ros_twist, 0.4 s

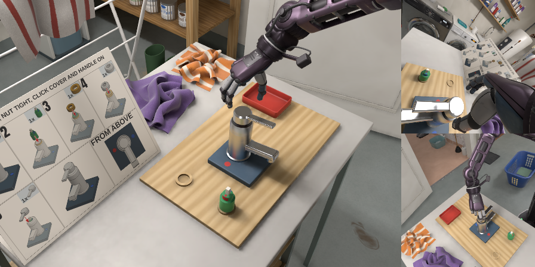R 426 -484 1069, 0 0 -100, 91 41 0, 61, tips 13 3 104, 20 77 105, 5 76 105, -9 34 56, -18 33 50. Base. Camera 427 248 1683, 9 -70 -71, -99 -15 1

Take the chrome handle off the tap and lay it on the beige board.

twist: {linear: {x: 0.001, y: -0.001, z: -0.012}, angular: {x: 0.00, y: 0.00, z: 0.00}}
gripper: {position: 0.062}
thumb: {thumb_x: 0.000, thumb_y: 0.000, thumb_z: 0.000}
index: {index_x: 0.000, index_y: 0.000, index_z: 0.000}
middle: {middle_x: 0.000, middle_y: 0.000, middle_z: 0.000}
ring: {ring_x: 0.000, ring_y: 0.000, ring_z: 0.000}
little: {little_x: 0.000, little_y: 0.000, little_z: 0.000}
cmd_vel: {linear: {x: 0.000, y: 0.000}, angular: {z: 0.000}}
